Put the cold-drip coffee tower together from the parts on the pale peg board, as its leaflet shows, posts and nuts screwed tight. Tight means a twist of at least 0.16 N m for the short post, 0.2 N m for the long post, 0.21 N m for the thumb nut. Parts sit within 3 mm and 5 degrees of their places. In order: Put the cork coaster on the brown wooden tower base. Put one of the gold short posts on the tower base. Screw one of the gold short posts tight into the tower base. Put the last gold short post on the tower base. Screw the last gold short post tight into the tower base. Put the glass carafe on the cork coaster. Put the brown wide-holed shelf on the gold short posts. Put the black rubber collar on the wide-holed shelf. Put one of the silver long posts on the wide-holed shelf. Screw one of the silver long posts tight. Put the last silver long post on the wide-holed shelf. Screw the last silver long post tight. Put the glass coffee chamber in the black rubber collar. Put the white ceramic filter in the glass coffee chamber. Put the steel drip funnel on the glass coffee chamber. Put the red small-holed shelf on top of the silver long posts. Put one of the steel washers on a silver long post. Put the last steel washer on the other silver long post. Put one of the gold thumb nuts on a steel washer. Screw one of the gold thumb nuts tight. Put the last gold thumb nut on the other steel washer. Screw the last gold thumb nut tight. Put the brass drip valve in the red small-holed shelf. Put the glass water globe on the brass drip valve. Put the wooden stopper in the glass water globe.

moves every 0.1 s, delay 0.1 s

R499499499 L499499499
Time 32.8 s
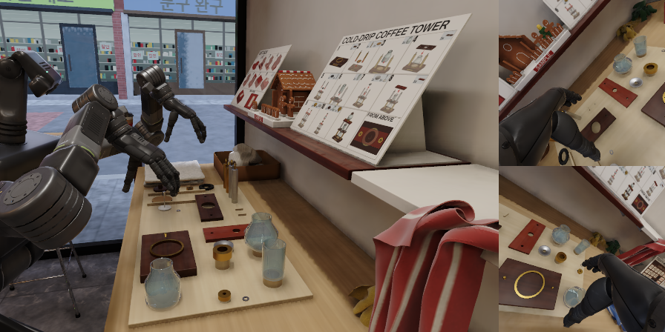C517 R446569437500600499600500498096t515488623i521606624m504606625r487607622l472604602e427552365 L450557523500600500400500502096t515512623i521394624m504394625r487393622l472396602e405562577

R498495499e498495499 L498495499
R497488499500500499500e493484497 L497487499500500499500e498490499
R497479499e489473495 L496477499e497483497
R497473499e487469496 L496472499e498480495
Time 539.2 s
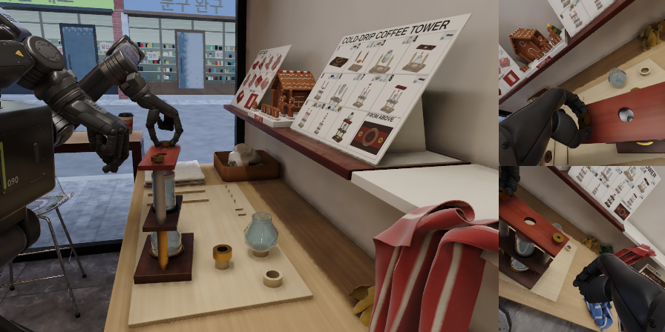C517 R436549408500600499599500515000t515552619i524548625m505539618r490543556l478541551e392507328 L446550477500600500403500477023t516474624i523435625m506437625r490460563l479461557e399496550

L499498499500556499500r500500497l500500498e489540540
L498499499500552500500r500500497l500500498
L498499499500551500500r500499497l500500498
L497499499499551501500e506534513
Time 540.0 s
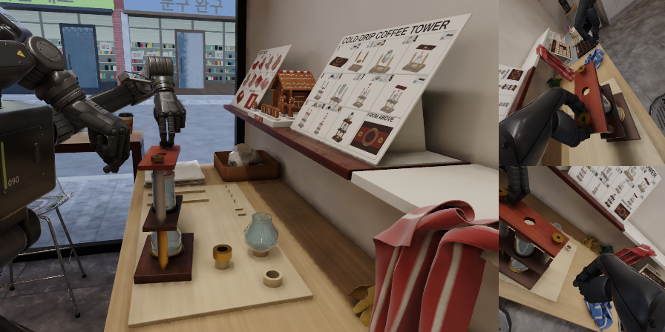C517 R436549408500600499599500515000t515552619i524548625m505539618r490543556l478541551e392507328 L446550476502600500476500597023t515474624i523435626m507436625r490459557l479460552e404522562

L497499501500559501500e534509472
L496499501501561501500
L496499501501562501500m499506498r500498499e537501458
L497499502501551502500
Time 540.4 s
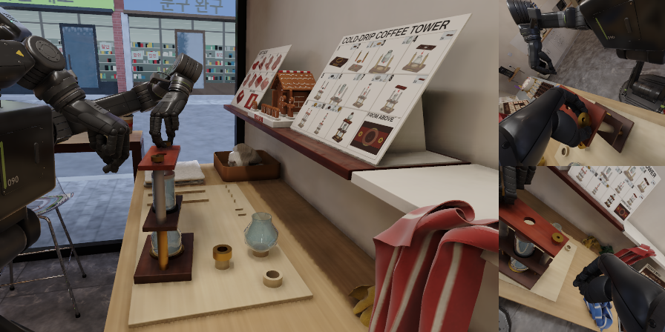C517 R436549408500600499599500515000t515552619i524548625m505539618r490543556l478541551e392507328 L445550476502600499558500582023t514474624i523435625m507436625r490458556l478459551e418525549

L498499502501534502500
L498499502501518501500
L498499502500507500500
hold
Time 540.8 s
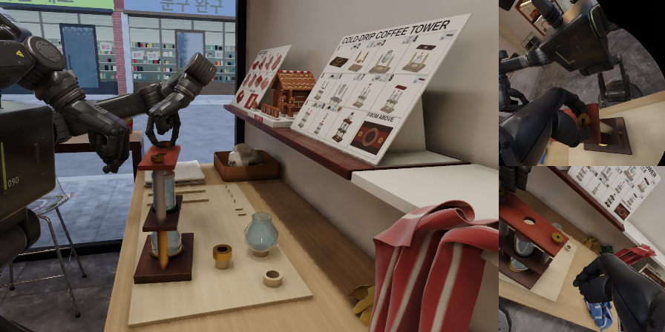C517 R436549408500600499599500515000t515552619i524548625m505539618r490543556l478541551e392507328 L445550476500600499587501549023t514475624i523436625m505437625r490457556l478459551e423526541

Lt502491498i500505499m501504499
hold
L499499501501495500500t501496499i500502499m500502499
L499499501501487500500t499500500i499500500m499500500
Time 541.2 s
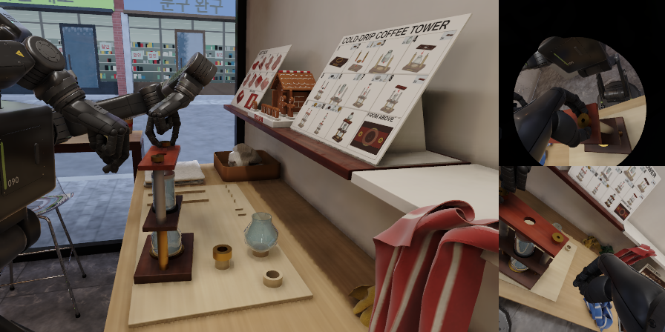C517 R436549408500600499599500515000t515552619i524548625m505539618r490543556l478541551e392507328 L445550476500600499586501550023t514475624i524437625m506437625r490457556l478459551e423526541

L499500501500471500500t500501500i499499500m499499500e486497521
L499500501500453500500t500502500i499498500m500499500
L500499501500442500500t501502500i500498500m500498500
L500499501499439499500t500503500i500497500m500497499e463494538
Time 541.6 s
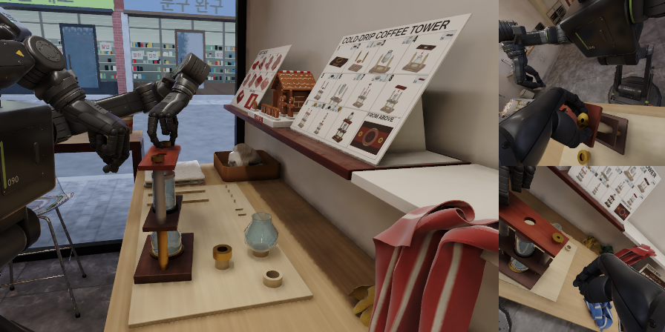C517 R436549408500600499599500515000t515552619i524548625m505539618r490543556l478541551e392506328 L445550477500600501543499590028t514477624i523434625m505434626r490457556l478459551e414525554

L500499500499440499500t501503500i500494500m500493499r500501502l501502502
L500499500499442500500t501502500i500493500m501493499r500502506l501502505
L500498499499444500500i501494500m501495500r500502504l500502505e471484517
L499498499499448499500m501499500r500503504
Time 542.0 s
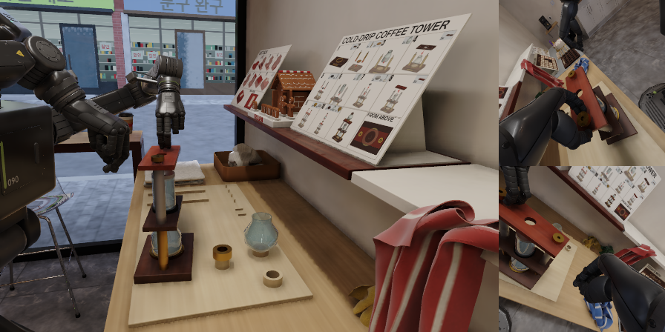C517 R436549408500600499599500515000t515552619i524548625m505539618r490543556l478541551e392507328 L446550477500600501461499592038t515480624i523427625m506426624r490459560l479461555e401520564

L498498499499449499500i501499500m500501501r500502504l500500502
L499499499500450499500i500501500l501500502
L500499499500450499500e500468483
L500499500500448500500t500499500r500499502l501500502
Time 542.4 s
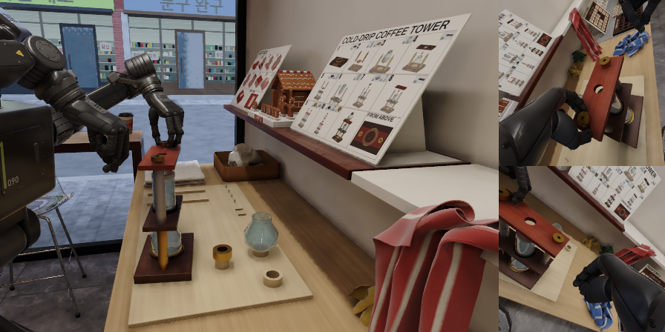C517 R436549408500600499599500515000t515552619i524548625m505539618r490543556l478541551e392507328 L446550477501600500409500542038t515480624i524426625m506427625r490461564l479461558e397510562

L499499500500444500500
L499499499500442500500t500495500i500504500m500505500e514458453
L500499499500440500500l500500501
L500499500501439500500t500496500i500504500m500505500
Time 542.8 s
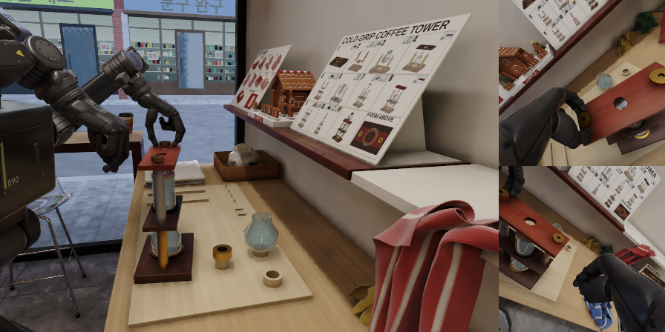C517 R436548408501600499599500515000t515552619i524548625m505539618r490543556l478541551e392507328 L446550477500600499408500461031t515476624i524430625m506431626r490460566l479461559e402494544

L499499500501438501500t500496500i500504500m500505500e514474442
L499499500501449501500t500501500i500504500m500505500e504476450
L499499501501464500500i500504500m500505500e499482465
Li500504500m500506500
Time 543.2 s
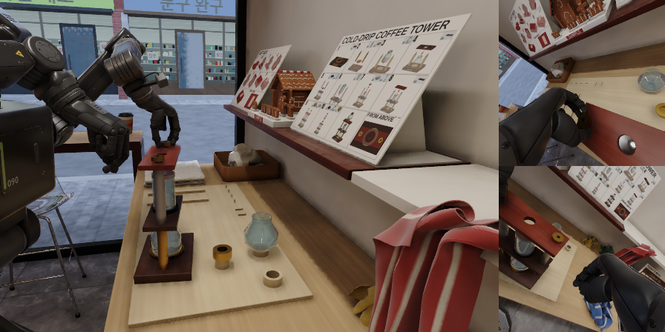C517 R436549408500600499599500515000t515552619i524548625m505539618r490543556l478541551e392507328 L446550477501600501458501409026t514477624i524434625m506436626r490460566l479461560e405484525

L498500501500504501500i500504500m500501499
L499500500500525501500i500504500
L500500500499544501500t501496500i499500500m500503499e490509536
L499499500499556500500t501492499i499502499m500506499r500500499l500500498e490521551
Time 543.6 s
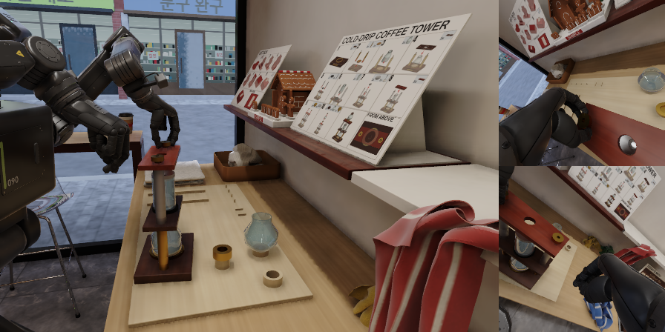C517 R436549408500600499599500515000t515552619i524548625m505539618r490543556l478541551e392507328 L446550477500600501432500427025t515477624i524437626m506437625r490460566l479461560e403486532

L498499500500559500500t501488498i499504499m500508498r500500497l501500497
L499499500500561500500t500489497i499506498
L499499500500559500500m500508497r500500497l501499497
L498499500499557500500t498490498r500500497e486541543
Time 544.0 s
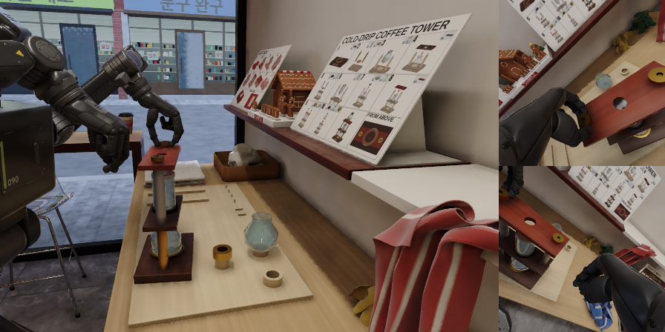C517 R436549408500600499599500515000t515552619i524548625m505539618r490543556l478541551e392507328 L446550477500600501400500505023t516475624i524436625m506437626r490460563l479461556e399501554

L498499500499553500500r500500497l500500498
L498499500499551500500r500500497l500500498
L498499500499550500500e504534514
L498499501500550501500r500499497l500499498
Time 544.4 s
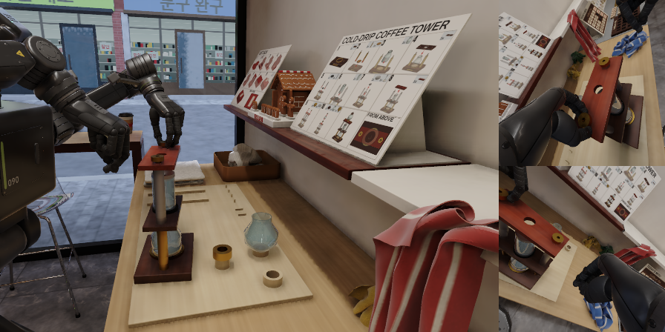C517 R436549408500600499599500515000t515552619i524548625m505539618r490543556l478541551e392507328 L446550476501600501432500573023t515474624i524436625m506437626r490460559l479460554e398516565

L498500501500551501500
L497500500500554501500
L497499501500557501500r499499499l500499499
L497499501500559502500e535511472
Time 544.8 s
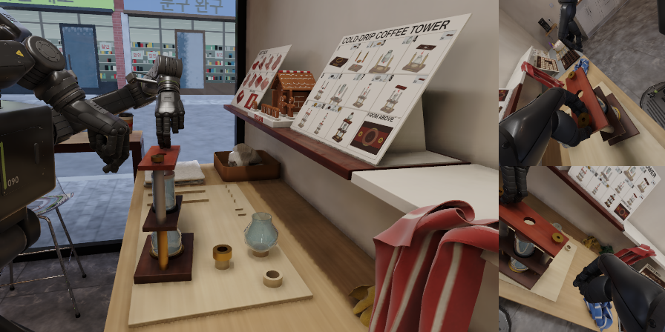C517 R436549408500600499599500515000t515552619i524548625m505539618r490543556l478541551e392507328 L446550476502600500502500600023t515474624i524435625m507436626r490459557l479459552e407524561

L498499501500561502500
L497499502501562502500t499492497r500499499l500499499e536503459
L497499502501554501500
L498499502500538501500
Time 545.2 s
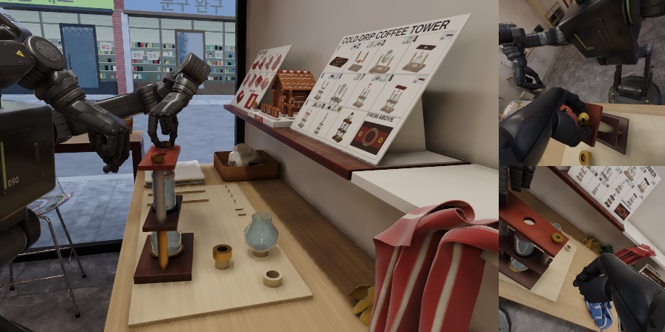C517 R436549408500600499599500515000t515552619i524548625m505539618r490543556l478541551e392506328 L445550476501600499577500564023t514475624i523436625m506437626r490458556l478458551e421526545

L499499502500521501500
Rt505515490i496488493m499497499 Lt501490498i500504499r500499500
L499499502501502500500
Ri496487492
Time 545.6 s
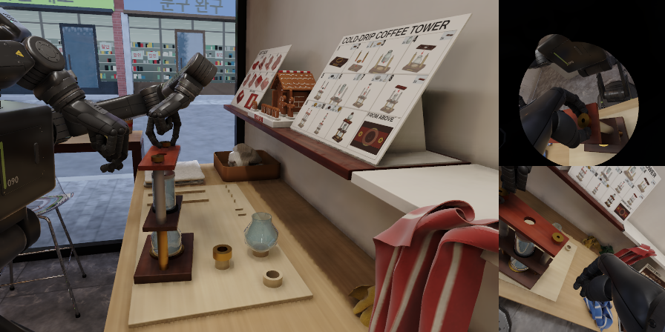C517 R436549408500600499599500515000t515562614i522544623m505536617r490543556l478541551e392507328 L445550476500600499587501548023t514475624i524437625m506437626r490457556l478458551e424527541

Rm500497498
L499499502500496500500t500495499i500502499m500505498
L499499502500489500500t500499500i500501500m500501500e494497509
L499499502501477500500t500501500i500499500m500499500
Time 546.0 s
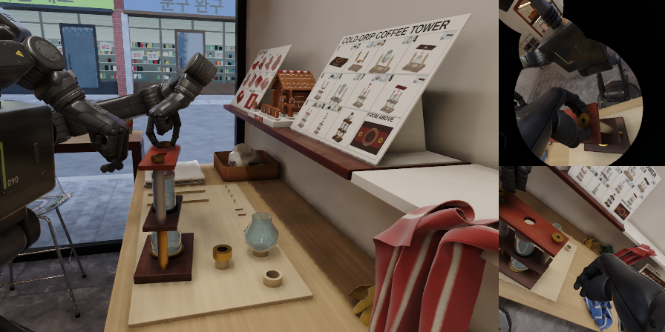C517 R436549408500600499599500515000t514562614i522543622m505536617r490543556l478541551e392507328 L445550476500600499584501554024t513475624i524436625m507437626r490457556l478458551e423526542

L499499501501464500500t501502500i500498500m500499500
L500500501500456500500t501502500i500497500m500499500e475498531
L500500501499453500500t500503500i500497500m500498500
L500500500500457499500t500504500i500493500m500492499r500501502l500501501
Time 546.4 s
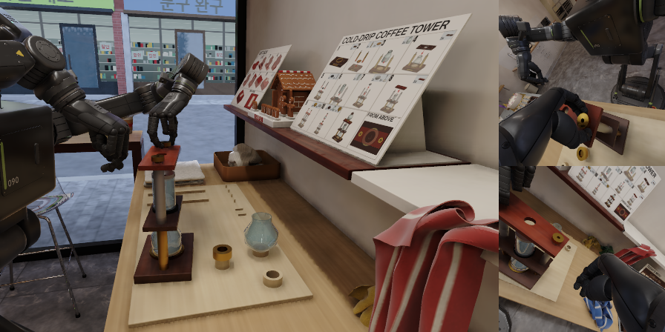C517 R436548408500600499599500515000t514562614i522543622m505536617r490543556l478541551e392507328 L445550477500600500541500591030t514478624i524433625m507433626r490457556l478458551e414525554

L500500500500468500500t501502500m499492498r500502506l501502505e479496520
L500499499499479500500t501494500i499504500m500501499r500503510l501503509
Lt501494500i499504500m499500500
Li500504500m500499500
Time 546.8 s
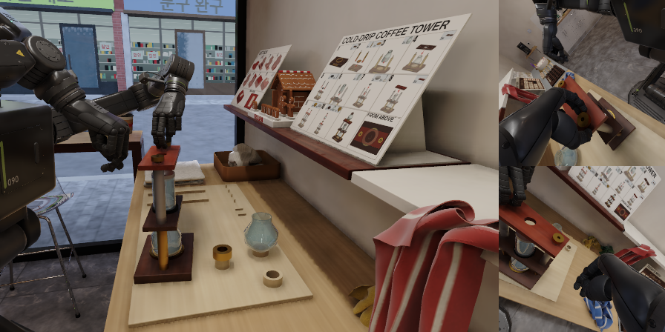C517 R436549408500600499599500515000t514562614i522543622m505536617r490543556l478541551e392507328 L445550477500600500510500600029t515475624i524433625m506429625r490460565l479461559e408524560

Lt500496500i500504500
hold
Lt500501500i499500500
Lt501497499i500501499m500502500r500500499l500500499
Lt501492498i499504499m500505499r500500497l500500497
Lt501489498i500505499m500505499l501500497
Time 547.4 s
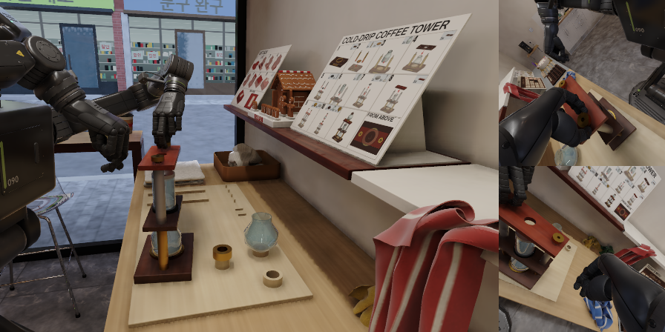C517 R436549408500600499599500515000t514562614i522543622m505536617r490543556l478541551e392507328 L445550477500600499510501600028t515474624i524434625m506427625r490460566l479461559e408524560

Lt501491498r500500497
L499499500500503500500t500491498i499506499m500503500r500500497l501499497
L499499499500510500500t500491498i499507498r500500497
L499499499500522500500i499508498r500500497l500500498
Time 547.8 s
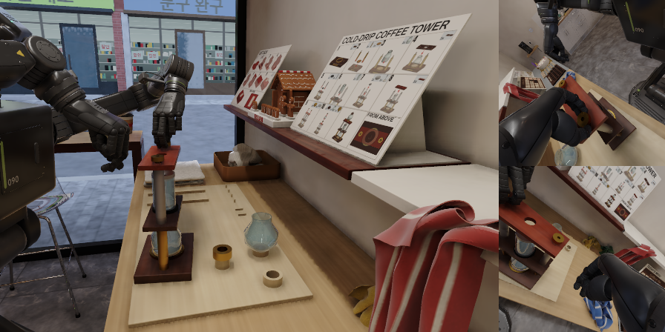C517 R436549408500600499599500515000t514562614i522543622m505536617r490543556l478541551e392506328 L445550477500600499513501599024t515472624i524434626m506432624r490460562l479460555e409525559

L498499499500535500500t500490498m500502499r500500497l500500498e521503479
L498500499501543500500l500500498
L499499500501546500500r500499498l500499498e527501467
L499499499500543500500
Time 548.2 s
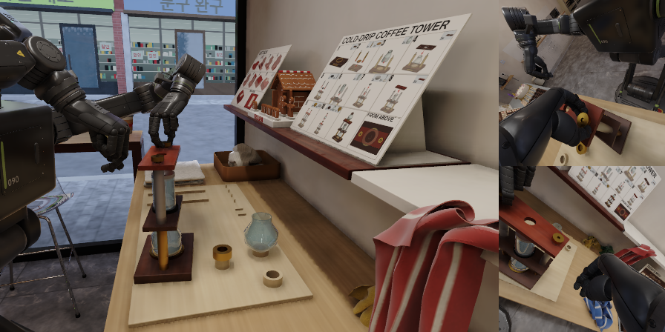C517 R436549408500600499599500515000t514562614i522543622m505536617r490543556l478541551e392507328 L445550477500600500560500580023t516472624i524436625m506433624r490460559l479460553e419526548

L499499498500532500500
L499499498500519500500m500502500r500499499l500499499
L498499499501508500500t497489497
hold
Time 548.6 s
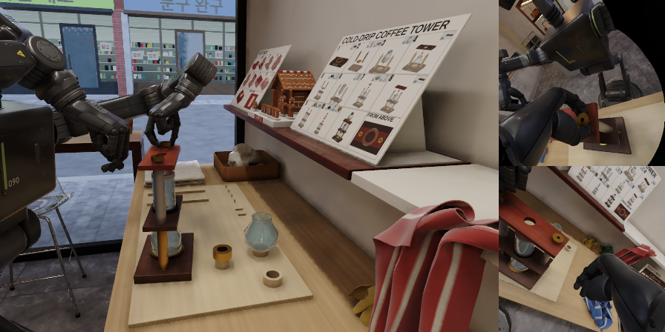C517 R436549408500600499599500515000t514562614i522543622m505536617r490543556l478541551e392507328 L445550477500600499587501549023t518472624i524436625m506433624r490459557l478459552e424527541

Lt496489497r499499499
L499499499500500500500
Le499496500
hold
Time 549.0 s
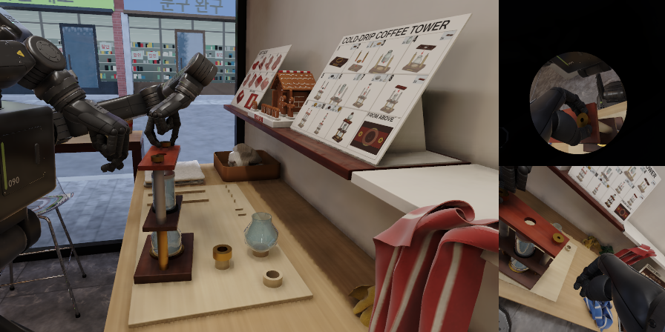C517 R436549408500600499599500515000t514562614i522543622m505536617r490543556l478541551e392507328 L445550477499600499588501548023t517472624i524436625m506433624r490458556l478459551e424526541

hold
Lt495489497i499505499r500499499
L499499499500496499500t497494499i500503500m500501500
L498499499500489499500t500499500i500501500m500501500r500501500
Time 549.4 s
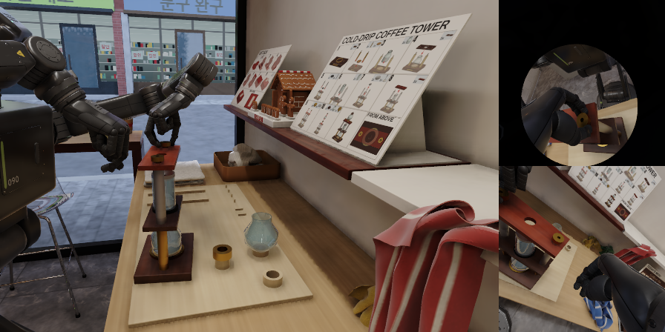C517 R436549408500600499599500515000t514562614i522543622m505536617r490543556l478541551e392507328 L445550477500600499587501550023t516472624i524436625m506433624r490458556l478459551e423526541

L498499499500479500500t501501500i500499500m500499500r500501500
L499499499500469500500t501501500i500498500m500498500
L499499499500462500500t501501500i500497500m500497500e480498528
L499499500500460500500t501502500i500497500m500497500
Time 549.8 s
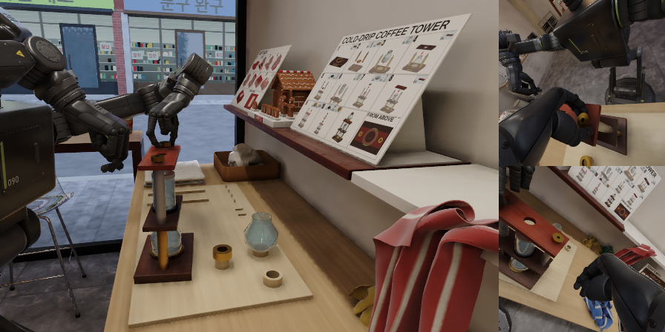C517 R436549408500600499599500515000t514562614i522543622m505536617r490543556l478541551e392506328 L445550476500600500559500581028t517475625i524434626m506431625r490459556l478459551e418526550

L499499501500464499500t500505499i500494499m500496500r500500503l500501502
L499499501499472499500t499504500i500495500m500498501r500501503l500502505e481497519
L499498500499482500500t498494500i500505500m500504501r500501509l501502508
L500498500499492500500t498495500i500504500m500504500
